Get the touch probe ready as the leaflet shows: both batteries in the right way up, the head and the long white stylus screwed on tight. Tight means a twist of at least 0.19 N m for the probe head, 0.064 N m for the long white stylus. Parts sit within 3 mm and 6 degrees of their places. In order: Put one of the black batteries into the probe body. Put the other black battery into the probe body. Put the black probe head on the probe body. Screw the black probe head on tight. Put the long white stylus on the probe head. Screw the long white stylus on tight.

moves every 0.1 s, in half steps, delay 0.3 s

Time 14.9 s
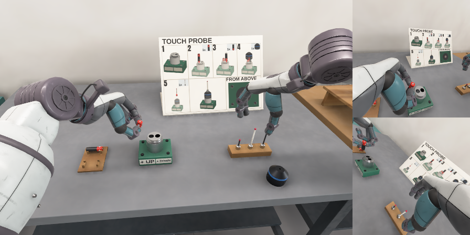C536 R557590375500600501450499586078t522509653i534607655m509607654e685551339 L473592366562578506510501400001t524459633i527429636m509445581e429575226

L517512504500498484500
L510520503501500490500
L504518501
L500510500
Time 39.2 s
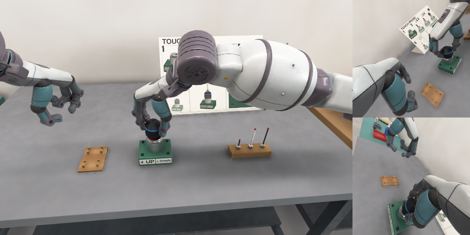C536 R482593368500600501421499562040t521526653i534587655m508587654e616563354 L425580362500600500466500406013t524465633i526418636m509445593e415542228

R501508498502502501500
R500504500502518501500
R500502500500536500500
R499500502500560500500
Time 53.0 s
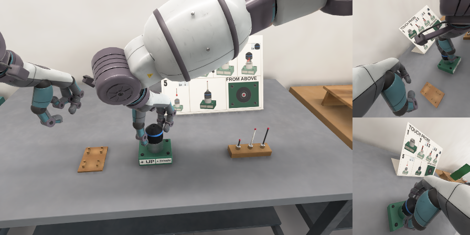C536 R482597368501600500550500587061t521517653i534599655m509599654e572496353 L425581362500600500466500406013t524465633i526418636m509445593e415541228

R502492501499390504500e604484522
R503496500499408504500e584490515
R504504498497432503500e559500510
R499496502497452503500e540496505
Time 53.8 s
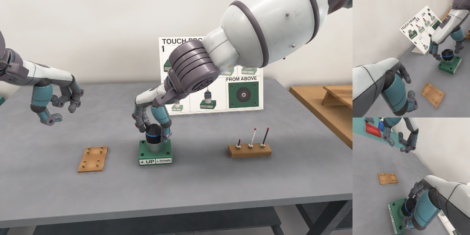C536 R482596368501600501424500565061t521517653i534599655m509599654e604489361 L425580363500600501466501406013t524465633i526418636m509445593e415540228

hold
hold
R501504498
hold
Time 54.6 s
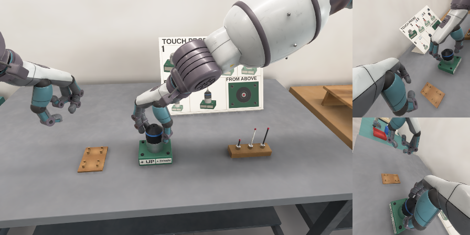C536 R482597368500600501422500562061t521517653i534599655m509599654e606490362 L425581362500600500466500406013t524465633i526418636m509445593e415541228

Ri500495500
Rt500504500i500495500m500495500
Rt500504500i500494500m500495500
Ri500494500
Rt500504500i500494500m500495500
Rt500504500i500499500m500496500
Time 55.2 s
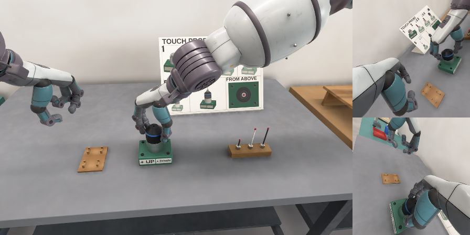C536 R482597368500600501422500562052t521522653i534593655m509594654e606490362 L425581362500600500466500406013t524465633i526418636m509445593e415541228

R500502500500504500500t500499500i500498499m501500500
R500502500500520500500t501512498i499493498m500496498
R500502497500540500500t502524495i499486497m500490497
R498500499500564500500t503533491i498483496m499485495e457506493
R498500499500584500500i498483496e432504488
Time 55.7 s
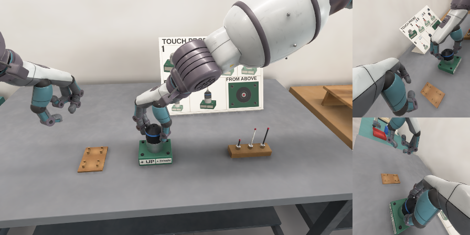C536 R482597368500600501422500563045t521524653i534589655m509589655e606490362 L425581362500600500466500406013t524465633i526418636m509445593e415541228

R497500500501604498500t504532491i497481495m499484495e409508481
R500500500501618498500i498482496e393522476
R497498500503624497500e388528469
R498500499501624496500e390538466
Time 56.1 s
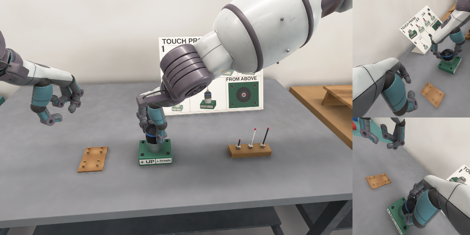C536 R482597368500600499454500589041t520526653i534587654m509588654e598491360 L425579363500600501466501406013t524465633i526418636m509445593e415540228

R498500499500624497500e399548465
R498498499500626497500
R498498499500626497500
R498498499500624497500
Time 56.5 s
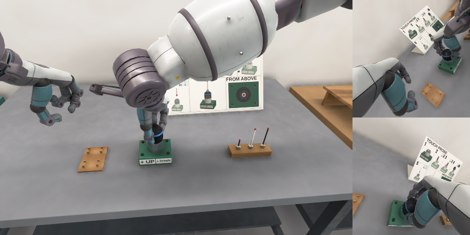C536 R482597368499600499536501593041t520526653i535587655m508588654e578497356 L425581362500600500466500406013t524465633i526418636m509445593e415541228

R498498499500624497500
R500498500498624499500t506532491i496482495
R500498500498624499500
R500498500498624499500
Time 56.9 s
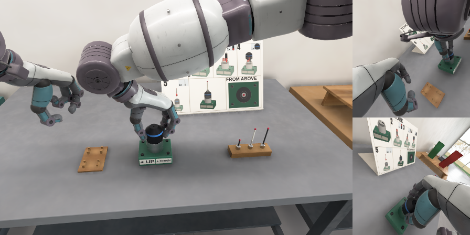C536 R482597368499600500595501532041t520526653i535587655m508588654e563509350 L425581362500600500466500406013t524465633i526418636m509445593e415541228

R500498500500624500500
R500500500499624502500
R502500501497626503500e586518543
R502500501497626503500e613512552
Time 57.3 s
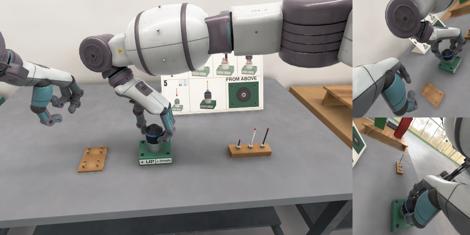C536 R482597368500600500585500448041t522526653i534588655m508587654e559521347 L425581362500600500466500406013t524465633i526418636m509445593e415541228

R502500501497626503500m500487496
R502498501497622503500
R502498501499610504500
R501498498499594504500
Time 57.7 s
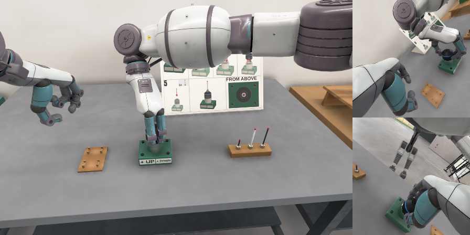C536 R482597368501600501514501401041t522526653i534588655m508587654e574525354 L425580362500600500466501406013t524465633i526418636m509445593e415540228

R501498498499570504500
R501498498499546504500
R501498498499524504500
hold
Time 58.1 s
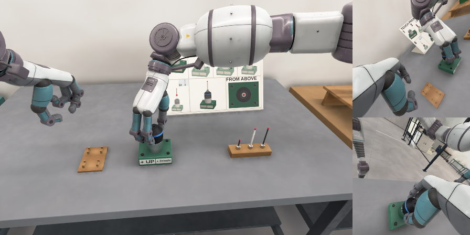C536 R482597368502600501441501420041t522526653i534587655m508587654e599524362 L425580362500600500466500406013t524465633i526418636m509445593e415541228

hold
Rt503525494i498486497m501490497
Rt501509499i499495499m500497499
R500498500502498501500t500499500i500501500m499500500
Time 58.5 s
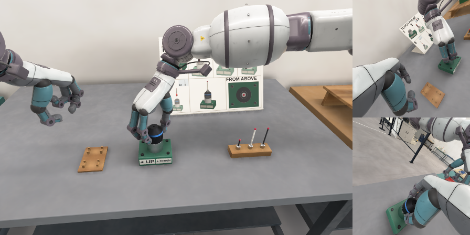C536 R482597368500600500424500434041t521526653i534587655m508587654e606523363 L425581362500600500466500406013t524465633i526418636m509445593e415541228

Rm500501500
R500498500500494500500i500501500
R500500500500488500500t500500499m500501500
R498500499500474500500t500498500i500503500m500503500
R500500500500458500500t500495500i500507500m500507500
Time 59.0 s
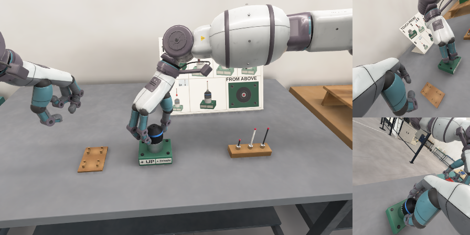C536 R482597368500600500425500434045t521524653i534589655m508588654e606523363 L425581362500600500466500406013t524465633i526418636m509445593e415541228

R498500499500436500500t500492500i500509499m501511499
R500500500501416498500t500495500i500506500m501507500
R497500497501396498500
R497500500503384497500
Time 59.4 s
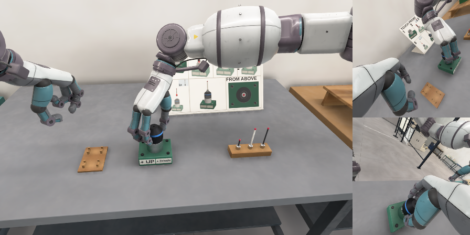C536 R482597368499600500442499419053t521521653i534594655m508594654e601525362 L425580362500600500466500406013t524465633i526418636m509445593e415541228

R497500497503378497500
R498500499503376497500
R498498499504376495500t500501500
R500498500504376495500e427462463
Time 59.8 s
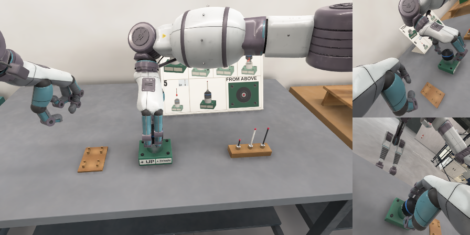C536 R482597368498600499512500401062t521517653i534599655m509599654e580526356 L425581362500600500466500406013t524465633i526418636m509445593e415541228

R498498499504376495500
R498498499505376497500e479436491
R500498500504376498500e499422502
R502496501504376498500e518420510
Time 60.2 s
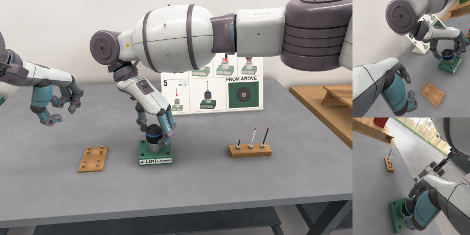C536 R482597368498600498584500445061t521517653i534599655m509599654e561522348 L425581362500600500466500406013t524465633i526418636m509445593e415541228

R502498501501376498500e536428517
R503498500503376500500e553434524
R504500501502376501500e572450532
R502498501502376501500e586454535
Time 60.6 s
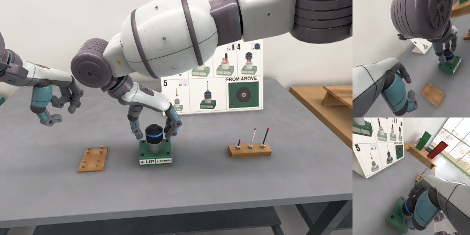C536 R482597368500600499596500529061t521517653i534599655m509599654e560508348 L425580362500600500466500406013t524465633i526418636m509445593e415541228

R502502501502376501500
R501502498500376503500
R500496500499376502500
R503496500499380502500e612476528
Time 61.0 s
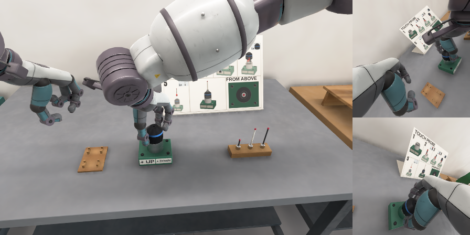C536 R482597368501600500539500592061t521518653i534599655m509599654e573497353 L425580362500600500466500406013t524465633i526418636m509445593e415540228

R503500500499392504500e601484522
R503500500498406506500
R500496500497430503500
R500498500497452503500
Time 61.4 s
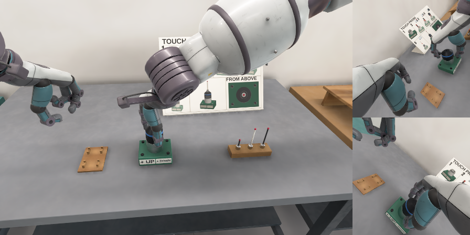C536 R482597368502600501457500590061t521518653i534599655m509599654e593491359 L425581362500600500466500406013t524465633i526418636m509445593e415541228

R500498500497476503500
R502500501
hold
hold
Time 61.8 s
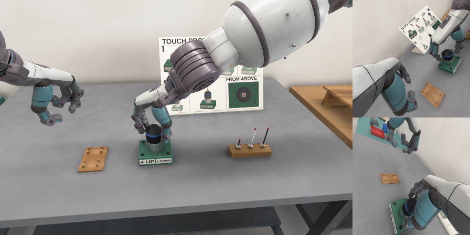C536 R482597368501600501422500562061t521518653i534599655m509599654e604489361 L425581362500600500466500406013t524465633i526418636m509445593e415541228

hold
hold
hold
R497498500
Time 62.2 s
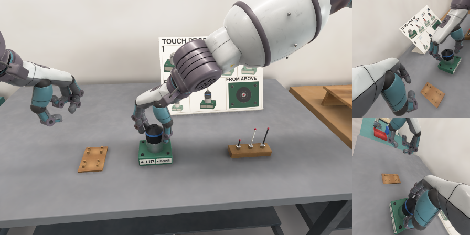C536 R482597368500600500421500562061t521518653i534599655m509599654e606489361 L425581362500600500466500406013t524465633i526418636m509445593e415541228

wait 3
Rt500502500i499498500m500498500
Rt500505500i499494500m500495500
hold
Rt500504500i500494500m500495500
Rt500504500i500494500m500495500
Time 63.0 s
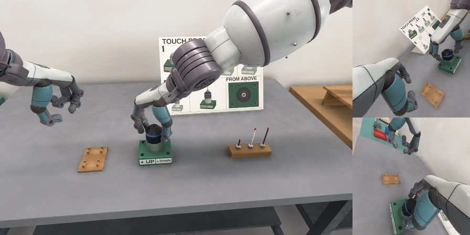C536 R482597368500600500421500562060t521518653i534598655m509599654e605489361 L425581362500600500466500406013t524465633i526418636m509445593e415541228

Ri500494500m500495500
Rt500504500i500494500m500495500
Rt500499500i500498499m500495500
R500500500500502500500t500499500i500498499m501500500
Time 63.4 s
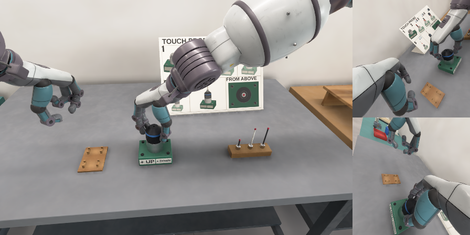C536 R482597368500600500421500562048t521523653i533591655m509592654e605489361 L425581362500600500466500406013t524465633i526418636m509445593e415541228

R501500498500518500500t501512498i500493498m500496498
R501500498500540500500t502526495i499487498m500490497
R500500500500564500500t503534491i498482496m499485495e455506494
R500500500501584498500t504531492e432504488
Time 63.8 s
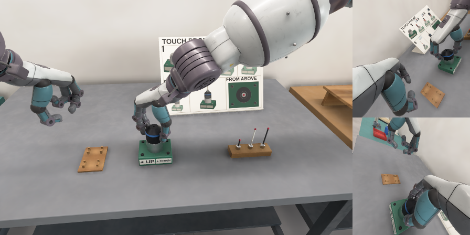C536 R482597368500600500422500563045t521523653i534587654m509589655e605489361 L425581362500600500466500406013t524465633i526418636m509445593e415541228

R500500500501602498500t504533491i497481495m499484495e409508481
R499500502501616498500e394516474
R498502499500622497500e388528469
R498500499501624496500
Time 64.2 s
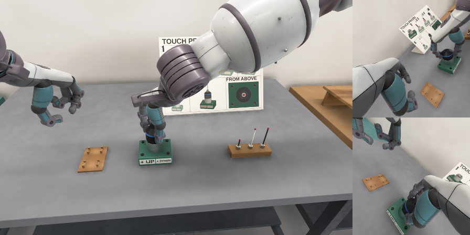C536 R482597368499600499460500592040t521527653i534587655m509588654e598491360 L425581362500600500466500406013t524465633i526418636m509445593e415541228

R500500497501622496500
R498500499501622496500
R498500499500624497500
R498500499500624497500
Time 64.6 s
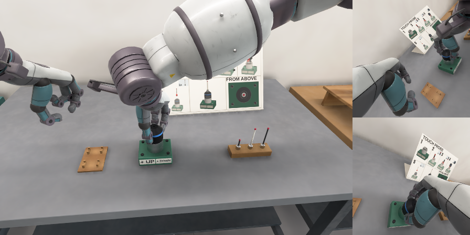C536 R482597368499600500543501590040t521526653i534586655m508587654e578496355 L425580362500600500466500406013t524465633i526418636m509445593e415540228

R498500499500622497500
R498500499498622499500
R498500499498624499500
R498500499498624499500e495544496
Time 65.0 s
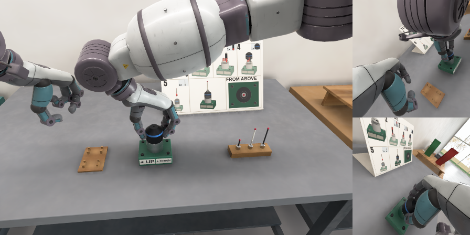C536 R482597368499600500597500525040t521526653i534586655m508587654e563508349 L425581362500600500466500406013t524465633i526418636m509445593e415540228

R498500499500622500500e518534510
R498500499499622502500e548528527
R497500500497622503500
R497500500497622503500
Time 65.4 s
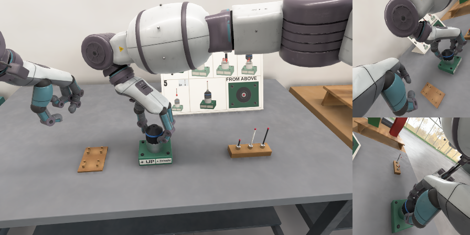C536 R482597368500600500582500443040t522526653i534586655m508587654e559519347 L425581362500600500466500406013t524465633i526418636m509445593e415540228

R499500502497614503500
R499500502497604503500
R499500502497590503500
R497500500499580504500
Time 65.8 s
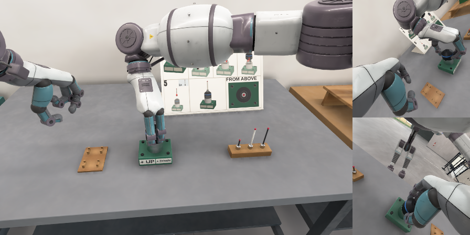C536 R482597368501600501511501401040t522526653i534586655m508587654e572524353 L425580362500600500466500406013t524465633i526418636m509445593e415541228

R497498500499570504500
R496498502499562504500t512533491m499483494e574484517
R495498503500552503500
R499498502500544503500t518533491
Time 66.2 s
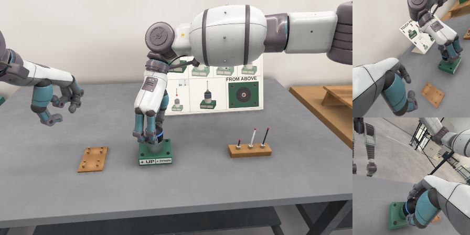C536 R483597368501600500453501412040t513527652i535584655m509588654e592525361 L426580362500600500466500406013t524465633i526418636m509445593e415541228

R500498500500528503500
Rt520533491i496482495m500486495
Rt521533491
R499498502502504501500
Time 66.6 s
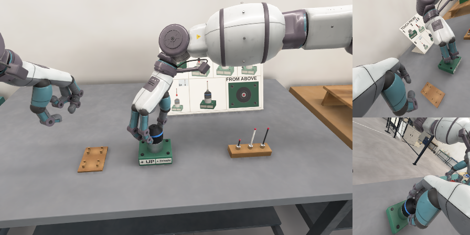C536 R482597368501600499427500431038t511527652i535585655m508586654e603522363 L425581362500600500466500406013t524465633i526418636m509445593e415541228

Rt515526494i496486496m499488496
Rt505509499i498495499m500496499
Rt499500500i499500500m499500500
Rt499500500i500501500m500501500
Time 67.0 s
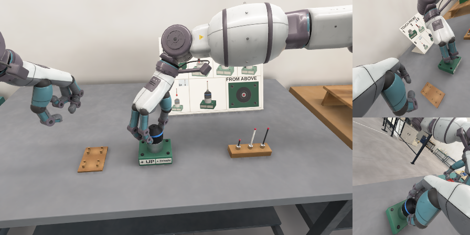C536 R482597368500600500427500432039t513527652i536585655m509587654e605522363 L425581362500600500466500406013t524465633i526418636m509445593e415541228

Rt500499500
R502500501i500500499m500501500
Rt500498500i500502500m500503500
Rt503495500i499508500m500507500
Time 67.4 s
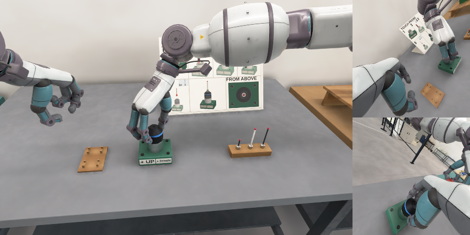C536 R482597368500600500426500433043t511525652i536587655m508588654e605521363 L425580362500600500466500406013t524465633i526418636m509445593e415541228

Rt507493501i499512500m501510500
Rt508492501i498512500m501511500
Rt506493501m500509500
Rm500504500
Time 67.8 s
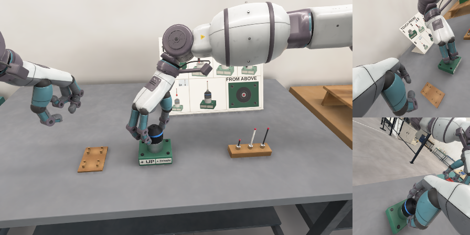C536 R482597368500600500425500434051t513522652i536592655m508593654e606521363 L425580362500600500466500406013t524465633i526418636m509445593e415541228

Rt502498500
Rm500499500
hold
hold
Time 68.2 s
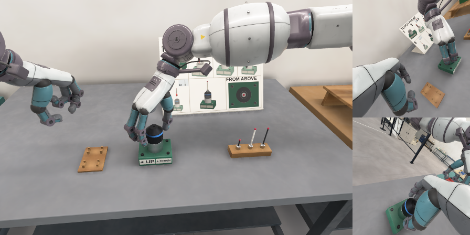C536 R482597368500600500425500434068t520514654i534602655m509603654e606521363 L425581362500600500466500406013t524465633i526418636m509445593e415541228

R500498500
R500492500
R500480500
R500466500500494500500 L500500500
R500454500500486500500
R498452499500474500500
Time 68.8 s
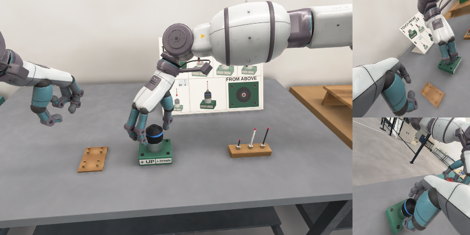C536 R482596368500600500425500434068t521514653i534602655m509602654e606521363 L425581362500600500466500406013t524465633i526418636m509445593e415541228

R498456499500466500500
R498464499500464500500
R497468500500468497500
R500478500500476497500
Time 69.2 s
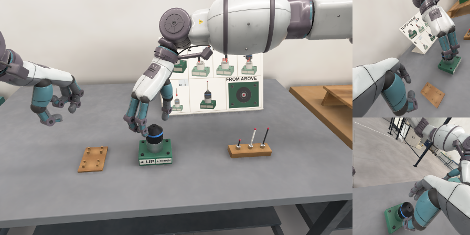C536 R482587368499600500434499425068t521514653i534602655m509602654e604518363 L425580362500600500466500406013t524465633i526418636m509445593e415541228

R498486499500486500500
R500494500500494500500
R500498500
hold
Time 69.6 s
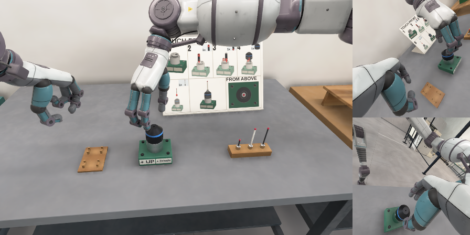C536 R482581368499600500451500413068t521514653i534602655m509602654e598516362 L425581362500600500466500406013t524465633i526418636m509445593e415541228

hold
hold
Rt500497500i498504500m500494498
Rt500488501i495514501m498478487
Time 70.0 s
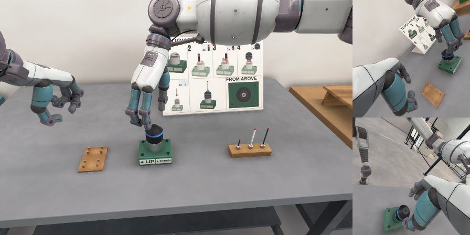C536 R482581368499600500452500412068t521514653i534602655m509602654e597516362 L425581362500600500466500406013t524465633i526418636m509445593e415541228

Rt500479500i491521500m498461467
Rt501480499i492518499m500461452
Rt501484498i493513497m501476454
hold
Rm501498489
